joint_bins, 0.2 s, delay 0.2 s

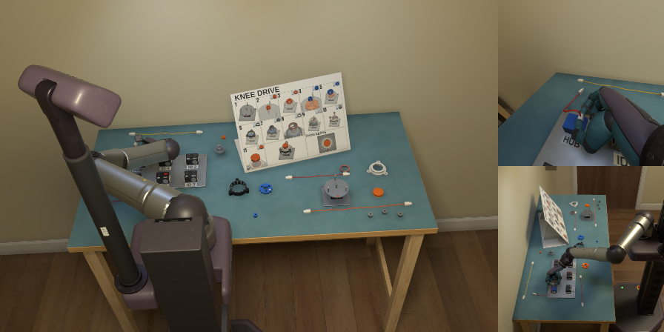R joints -57 89 -60 93 -27 -63 124, 610 270 42, 0 65 -76, 100 3 3, 2, tips 20 33 107, 19 55 109, 7 45 62, -10 43 56, -22 42 51. Torso joints 791. Base. Camera -791 -227 1429, 69 4 -72, -1 -100 -7

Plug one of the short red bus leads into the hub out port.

116 128 132 135 143 153 137 0 128 128 128 128 128 128 128 128 128 128 128 128 128 128 128 132 128 128 128
